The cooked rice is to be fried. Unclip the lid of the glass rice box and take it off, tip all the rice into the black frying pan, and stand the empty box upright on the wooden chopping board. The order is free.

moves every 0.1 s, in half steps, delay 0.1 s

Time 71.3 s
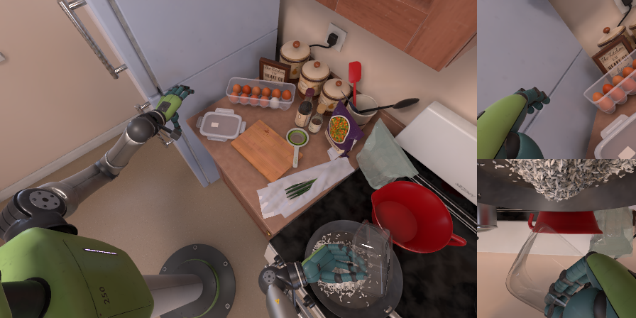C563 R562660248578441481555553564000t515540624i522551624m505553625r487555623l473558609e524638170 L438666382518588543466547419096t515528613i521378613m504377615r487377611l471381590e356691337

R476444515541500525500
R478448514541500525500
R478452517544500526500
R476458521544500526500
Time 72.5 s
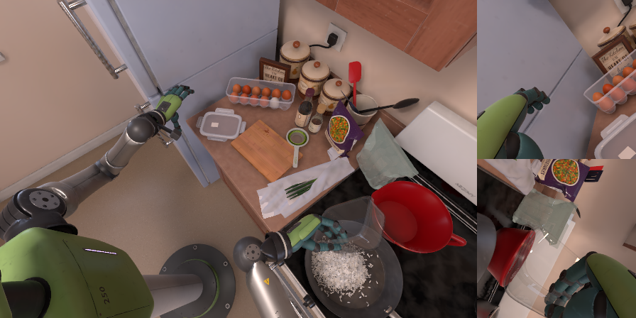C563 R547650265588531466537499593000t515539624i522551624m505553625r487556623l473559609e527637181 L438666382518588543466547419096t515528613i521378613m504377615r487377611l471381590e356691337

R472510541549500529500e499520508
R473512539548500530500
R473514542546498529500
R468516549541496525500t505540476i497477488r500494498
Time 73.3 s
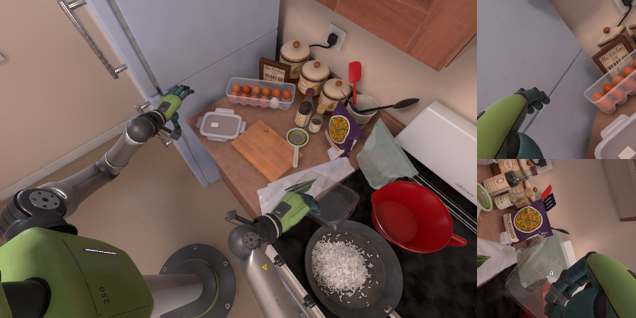C563 R532660289564577502544461581000t516541623i522553625m505553625r487553622l473558609e526648191 L438666382518588543466547418096t515528613i521378613m504377615r487377611l471381590e356691337

R451528593517490514500e485534571
R453526592519490513500e481534567
R450528592519490513500e476534566
R451528590519490513500t503539477i497474486r501495498e473534563
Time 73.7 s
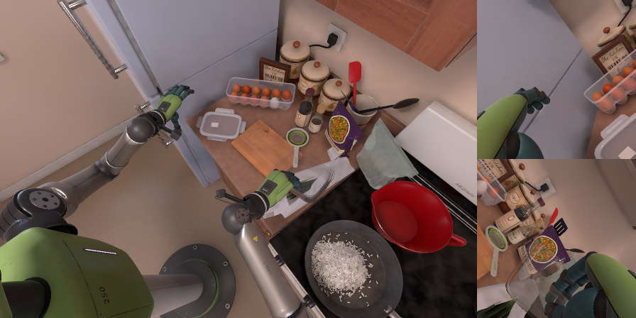C563 R522666310554582518543455578000t516541623i521553625m505553625r487553622l473558609e523655207 L438666382518588543466547419096t515528613i521378613m504377615r487377611l471381590e356691337

R453528592519490513500e470532563
R454528590519492513500e468530560
R453526592519492513500
R453528592519490513500
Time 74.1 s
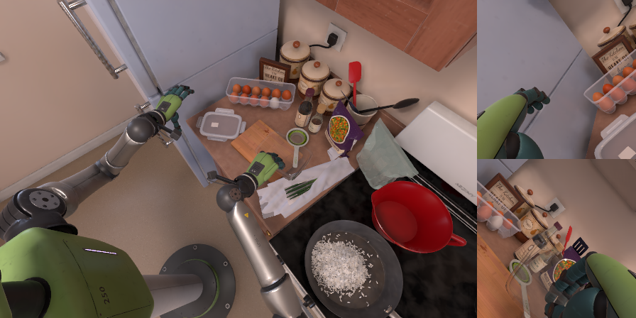C563 R512673331543584532544449574000t516541623i522554625m505553625r487553622l473557609e516662221 L438666382518588543466547419096t515528613i521378613m504377615r487377611l471381590e356691337

R453528589519490513500
R456526583519490513500e458522550
R472514553i497473485
R490502516506498500500
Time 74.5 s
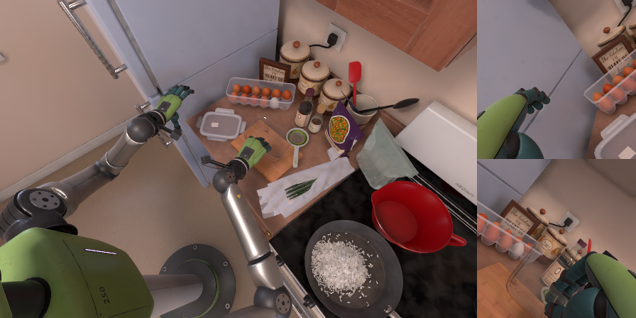C563 R501680352531584545545445571000t516541623i522554625m505553625r487552622l473557609e507669233 L438666382518588543466547418096t515528613i521378613m504377615r487377611l471381590e356691337

hold
hold
hold
Rt502539477i497472484r501497499l501500500
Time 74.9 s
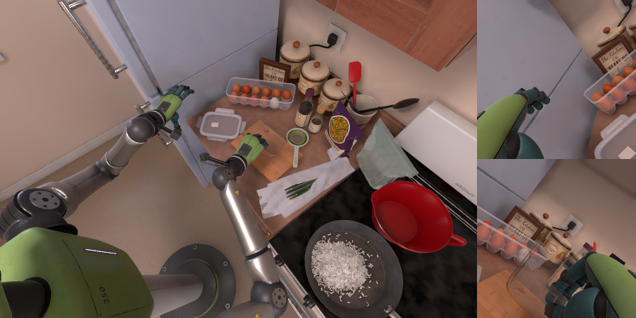C563 R500681354530583547545444570000t516541623i521554625m505553625r487552622l473557608e506669235 L438666382518588543466547418096t515528613i521378613m504377615r487377611l471381590e356691337

R502498499
R502498499
hold
R500496497
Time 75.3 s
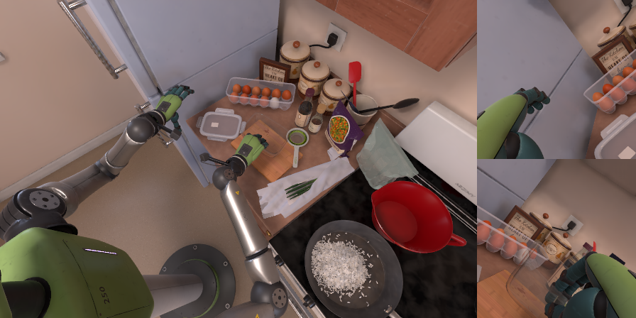C563 R500681354530583547544444570000t516541623i521554625m505553625r487553623l474557609e506669234 L438666382518588543466547418096t515528613i521378613m504377615r487377611l471381590e356691337

hold
hold
R500514500497500497500
R499530498493500495500
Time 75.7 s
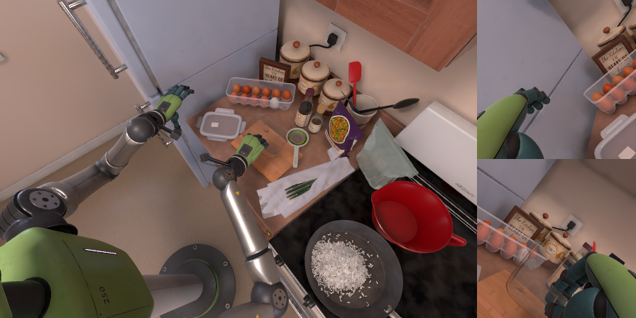C563 R500681354530583547544444570000t516541623i521554625m505553625r487553623l474558609e506669234 L438666382518588543466547418096t515528613i521378613m504377615r487377611l471381590e356691337

R499538498492500497500
R499534498493500495500t501538478l499500500
R499528498
R499522498499500498500
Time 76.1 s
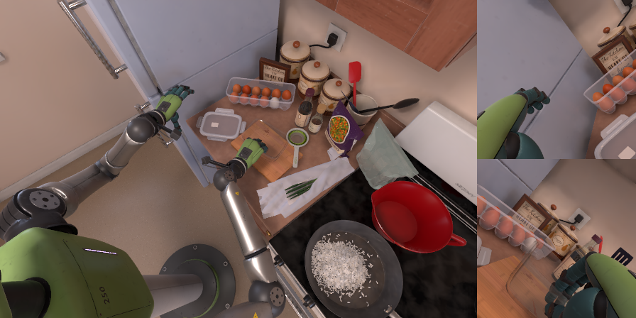C563 R500690353532585541543448574000t516541624i521553625m505553625r487553623l473558609e504672234 L438666382518588543466547418096t515528613i521378613m504377615r487377611l471381590e356691337

R500518500e499502498
R500516500l501499500
R502510499
R500508497
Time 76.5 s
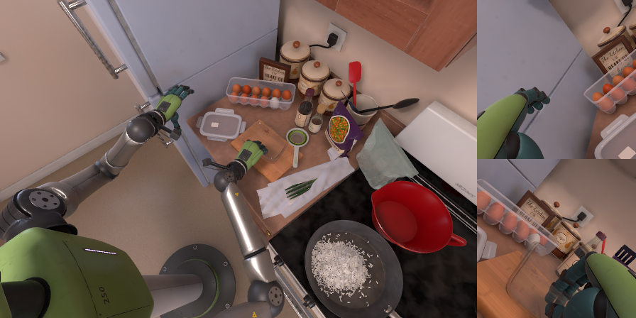C563 R500693353533585541543448574000t515541623i522554625m505553625r487553623l473558609e504672234 L438666382518588543466547419096t515528613i521378613m504377615r487377611l471381590e356691337

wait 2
R502506499t500521491i498485493m500495497r500498499
R502502499t500499500i500499500m500499500r500499500l500501500
Ri500501500m500501500r500501500
R502502499t500499500i501501500m500501500r500502500l500502500
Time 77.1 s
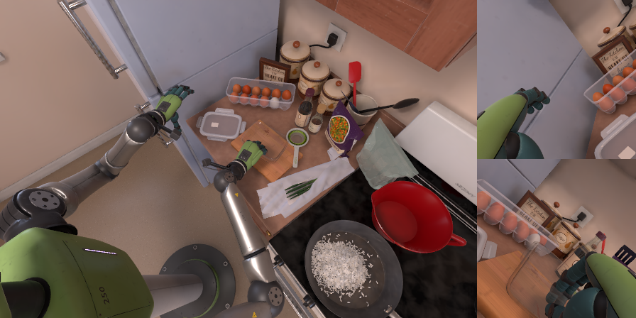C563 R500692353533585541543448574000t515540624i520554625m505554625r487553623l473558609e504672234 L438666382518588543466547418096t515528613i521378613m504377615r487377611l471381590e356691337

Rt500499499i500501499m500502499r500502499l500502500
Rt500498500i500502500m500502500r500503500l500503500
R500496500t500491500i500509499m500509499r501512499l500508500
R499490498t500494501i500505500m500505500r501506499l500504500
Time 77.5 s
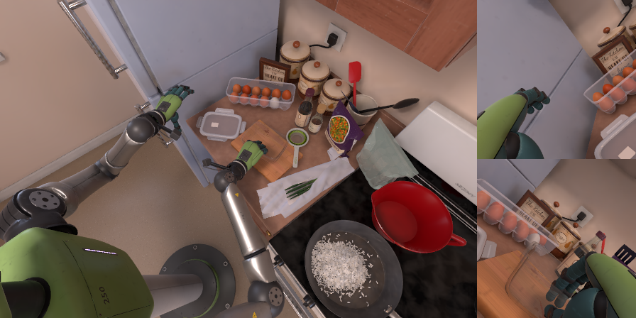C563 R500693353533585541543448574004t515538623i521557625m505556625r487556623l473561609e504672234 L438666382518588543466547419096t515528613i521378613m504377615r487377611l471381590e356691337

R499482496t500491501i500508500m499508501r500509499l499508500
R498476494t500497501i500502501m499503501r500502500l499503500
R496470493t500492500i500507500m499508500r500507500l499508500
R495464491t500498500i500501500m500502500r500501500l500501500
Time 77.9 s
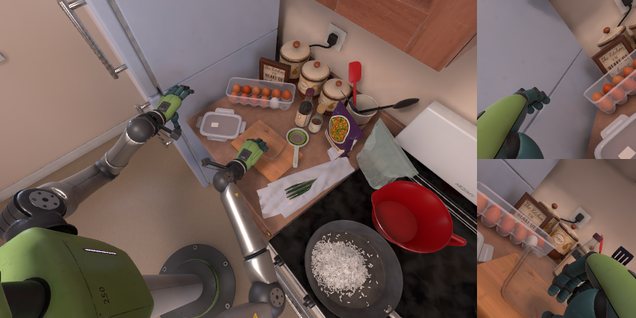C563 R500689352533585541543448574020t515529624i521565626m504564625r488566622l473569609e505671234 L438666382518588543466547419096t515528613i521378613m504377615r487377611l471381590e356691337

R497462484t500494500i500506500m500506500r500506500l500506500e514480498
R497460476t500499500i500501500m500501500r500501500l500501500
R496456459498500501500t500493500i500507500m500507500r500507500l500506500
R495452443t500498500i500501500m500501500r500501500l500501500
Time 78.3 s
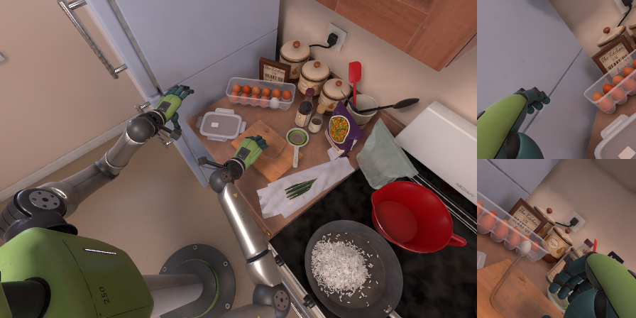C563 R499681349533585541543448574030t515524625i521570626m504570625r488570622l472574609e508668233 L438666382518588543466547418096t515528613i521378613m504377615r487377611l471381590e356691337

R498450430t500493500i500506500m500506500r500506500l500506500
R498448419t500498500i500501500m500501500r500501500l500501500
R497448418t500493500i500507500m500507500r500507500l500506500e532480451
R497448418t500499500i500501500m500501500r500501500l500501500e530476450
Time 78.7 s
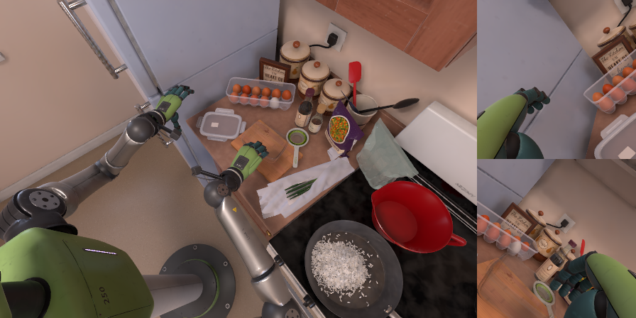C563 R498670334532585541543448574040t515519624i521574626m504574625r488575622l472578609e513666224 L438666382518588543466547419096t515528613i521378613m504377615r487377611l471381590e356691337

R496450419t500494500i500506500m500506500r500506500l500506500e526478454
R497452423t500490500i500510500m500510500r500510500l500510499e523478456
R498468452t500485500i500515500m500515500r500516500l500512499
R500490484t500487500i500513500m500513500
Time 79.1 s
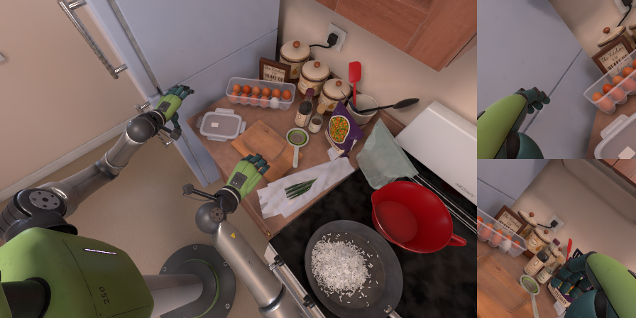C563 R497659316532585541543448574052t515514625i521580626m504580625r488581622l472585609e519661213 L438666382518588543466547419096t515528613i521378613m504377615r487377611l471381590e356691337

R500500500
Rl500503499
hold
hold
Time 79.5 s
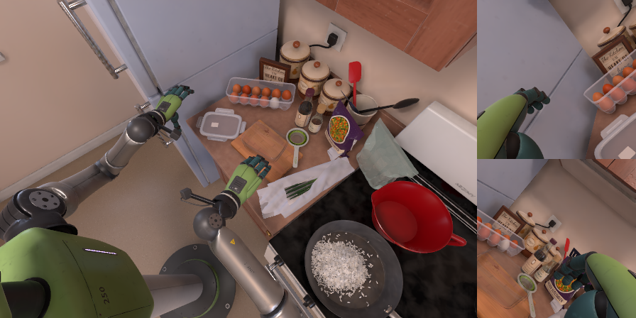C563 R497658314532585541543448574077t515501625i521593626m504593625r488593622l472593608e520660212 L438666382518588543466547419096t515528613i521378613m504377615r487377611l471381590e356691337

hold
hold
hold
hold
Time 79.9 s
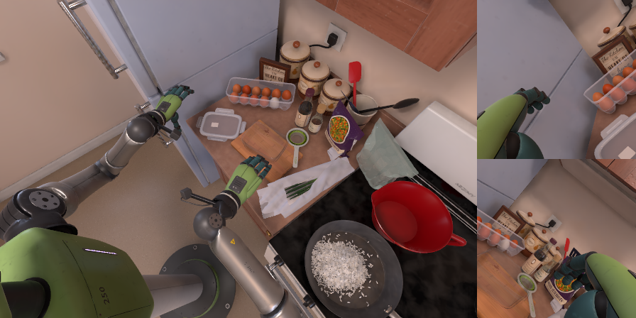C563 R497658314532585541543448574078t515500625i521593626m504593625r488593622l472595607e520660212 L438666382518588543466547419096t515528613i521378613m504377615r487377611l471381590e356691337

hold
hold
hold
hold
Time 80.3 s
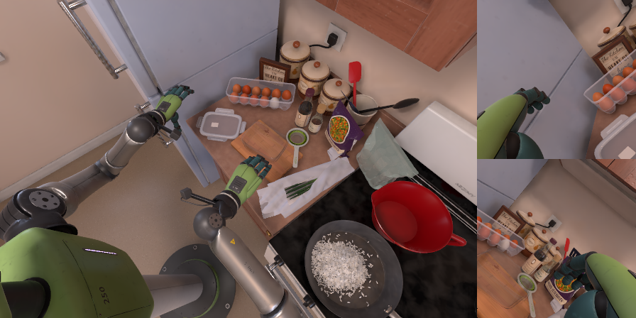C563 R497658314532585541543448574078t515500625i521593626m504593625r488593622l472595607e520660212 L438666382518588543466547419096t515528613i521378613m504377615r487377611l471381590e356691337

done
